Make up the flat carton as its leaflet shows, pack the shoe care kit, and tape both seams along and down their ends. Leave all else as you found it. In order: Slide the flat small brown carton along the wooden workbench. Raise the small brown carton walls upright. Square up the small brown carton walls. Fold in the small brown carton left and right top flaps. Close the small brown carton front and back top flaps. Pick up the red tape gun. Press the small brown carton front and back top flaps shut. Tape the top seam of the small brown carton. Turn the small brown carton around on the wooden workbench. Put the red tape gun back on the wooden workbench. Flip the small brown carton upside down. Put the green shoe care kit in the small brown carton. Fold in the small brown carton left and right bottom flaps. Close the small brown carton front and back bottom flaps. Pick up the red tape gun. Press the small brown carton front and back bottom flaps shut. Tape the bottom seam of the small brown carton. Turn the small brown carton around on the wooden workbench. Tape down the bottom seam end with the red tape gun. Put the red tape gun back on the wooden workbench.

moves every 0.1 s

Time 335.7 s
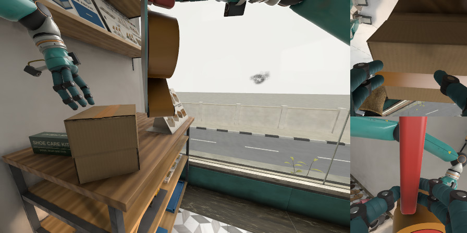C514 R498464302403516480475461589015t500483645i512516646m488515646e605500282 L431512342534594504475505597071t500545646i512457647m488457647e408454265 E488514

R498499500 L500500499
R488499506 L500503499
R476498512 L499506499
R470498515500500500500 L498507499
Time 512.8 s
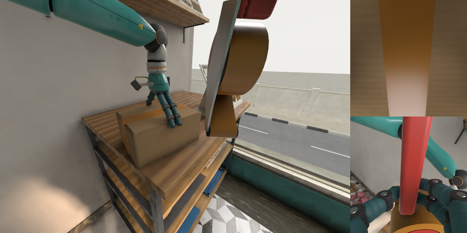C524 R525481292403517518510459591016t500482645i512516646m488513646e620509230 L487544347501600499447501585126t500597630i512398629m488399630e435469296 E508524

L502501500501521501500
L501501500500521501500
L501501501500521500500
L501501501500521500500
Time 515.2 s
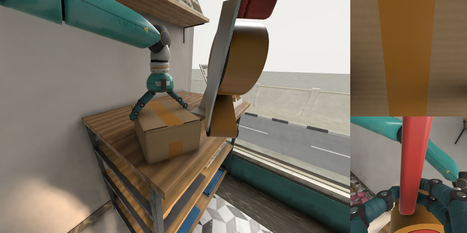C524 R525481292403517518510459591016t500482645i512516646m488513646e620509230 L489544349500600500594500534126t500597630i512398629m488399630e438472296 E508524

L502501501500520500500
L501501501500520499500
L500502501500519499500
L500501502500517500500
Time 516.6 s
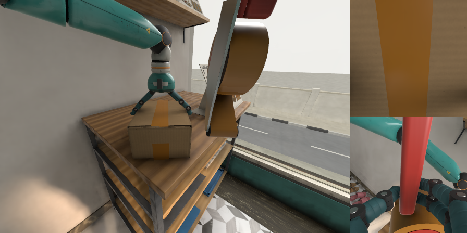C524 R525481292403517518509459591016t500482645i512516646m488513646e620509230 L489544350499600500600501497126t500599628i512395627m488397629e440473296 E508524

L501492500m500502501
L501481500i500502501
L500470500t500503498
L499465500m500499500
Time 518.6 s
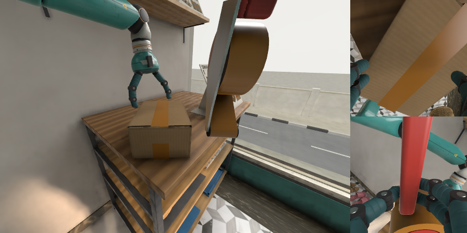C524 R525481292403517518510459591016t500482645i512516646m488513646e620509230 L480530353514598490579495561114t500569646i512438647m488438647e432467296 E508524

L492499503497483498500t500490500i500510500m500512500
L492499503496483498500t500489500i500511500m500512500
L492499503496483497500t500490500i500511500m500512500
L492499502497483497500t500491500i500510500m500505500
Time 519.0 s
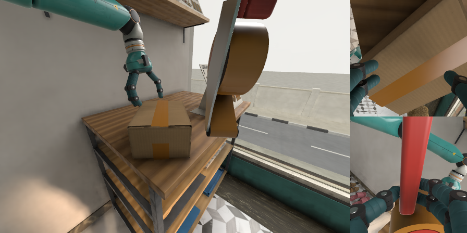C524 R525481292403517518510459591016t500482645i512516646m488513646e620509230 L477529354520597489560496580089t500558646i512452647m488453647e428468296 E508524

L492499501497483498500t500491500i500504500m500505500
L491499502497483498500t500491500i500503500
L491499503496484497500t500490500
L491499503496484497500t500499500i500504500m500504500
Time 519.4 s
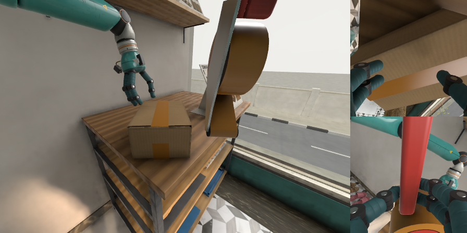C524 R525481292403517518510459591016t500482645i512516646m488513646e620509230 L473529355527596490538499593073t500547646i512457647m488457647e423468295 E508524

L492499503496483498500t500490499i500511498m500511499e489497498
L492499503497483498500t500497500i500500499m500501500
L491499502497483497500t500492500i500503500m500503500
L491498502497484497500t500501500i500495501m500495501
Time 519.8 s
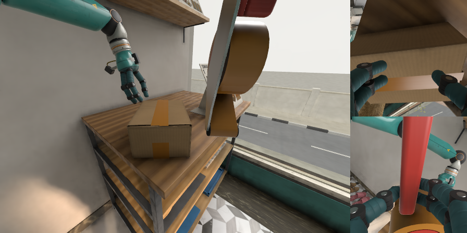C524 R525481292403517518510459591016t500482645i512516646m488513646e620509230 L470528357532594493513503599062t500541646i512462646m488462646e418467294 E508524

L494500501498490499500t500502500m500496500
hold
L501500500500500500500
hold
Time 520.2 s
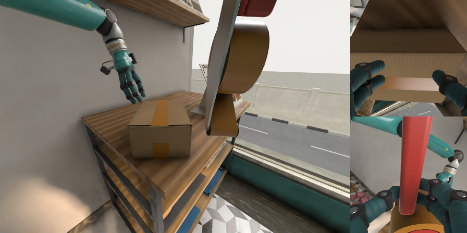C524 R525481292403517518510459591016t500482645i512516646m488513646e620509230 L468528357534594494504505600067t500543646i512459647m488459647e416467293 E508524

B499499500
B495495503
B488488507
B481479511
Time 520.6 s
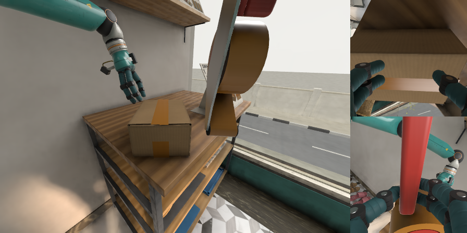C524 R525481292403517518509460591016t500482645i512516646m488513646e620509229 L468528357534594494504505600067t500543646i512459647m488458647e417467293 E508524

B475473513
L502498498 B473471515
B475473514
B480478512
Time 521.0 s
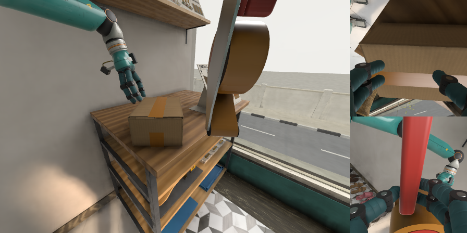C524 R525481292403517518510459591016t500482645i512516646m488513646e620509231 L468528357534594494504504600067t500543646i512459647m488458647e416467294 E508524

B487486508
hold
hold
hold
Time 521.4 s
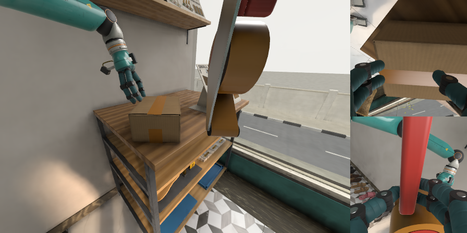C524 R525481292403517518510459591016t500482645i512516646m488513646e620509230 L468528357534594494504504600067t500543646i512459647m488458647e416467294 E508524

hold
hold
hold
hold
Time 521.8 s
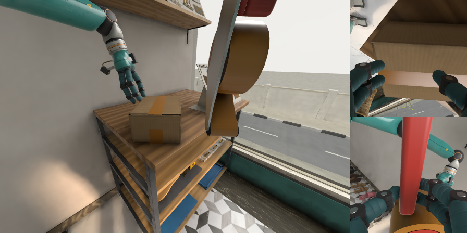C524 R525481292403517518509459591016t500482645i512516646m488513646e620509230 L468528357534594494504505600067t500543646i512459647m488458647e416467294 E508524

hold
hold
hold
R490499510 L500502499
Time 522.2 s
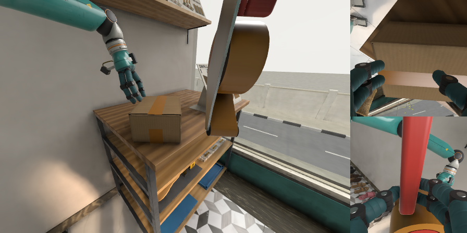C524 R524481292403517518510459591016t500482645i512516646m488513646e620509230 L468528357534594494504505600067t500543646i512459647m488458647e416467294 E508524

R479500522 L500506500
R475500527500500500500 L499508500
R476499526 L499507500
R478498525500499499500 L500505499500499500500
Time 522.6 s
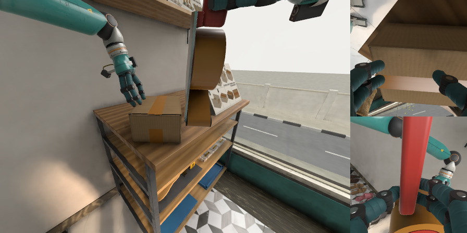C524 R514481304403517517509460591016t500482645i512516646m488513646e613508242 L468531357534594494504505600067t500543646i512459647m488458647e416468293 E508524

R478499525 L500506499
R477498526 L500507499
R476498527 L499508500
R477498526500500500500 L499508500
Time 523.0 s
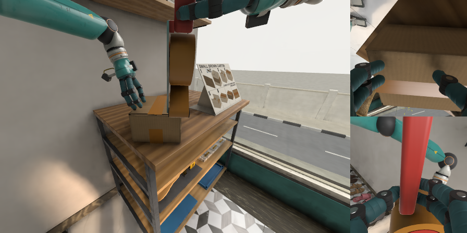C524 R504481315403518516508460592016t500482645i512516646m488513646e603506253 L468534357534594494504505600067t500543646i512459647m488458647e416470293 E508524

R477499525 L499508500
R477498525 L500507500
R477499525 L500510499
R477498526500500499500 L500510499
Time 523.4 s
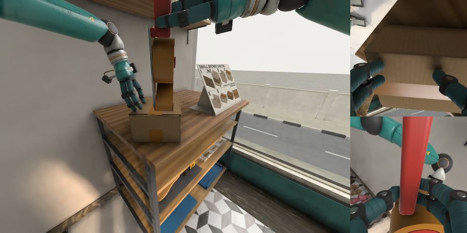C524 R494481327403518515507461592016t500482645i512516646m488513646e592503263 L468535357534594494503505600068t500543645i512458646m488458647e416471294 E508524

R479499527
R485502529499500500500 L500510500
R490506531498500500500 Lt500501500i500500501
R492506534497501500500 L500510499
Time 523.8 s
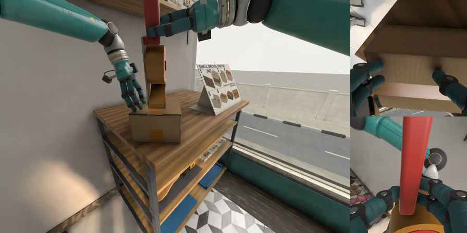C524 R488483339403519514506464593016t500482645i512516646m488513646e580499270 L468535358534594494503505600067t500542645i512458646m488458647e416471294 E508524

R493505533497501500500
R496507521
R499509508
R501510502
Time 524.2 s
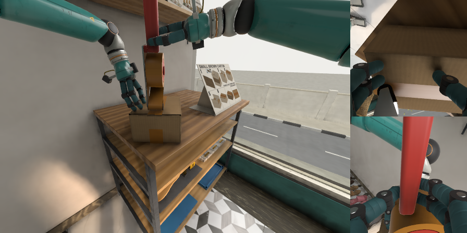C524 R486487346403520514506466594016t500482645i512516646m488513646e572496273 L468535357534594494503505600068t500543645i512458646m488458647e416471294 E508524

R501509500 Li500501502
R500505496
R500505492501500499500e510506496 Lt500502501
R500505490502500499500 Lt500501501i500500502
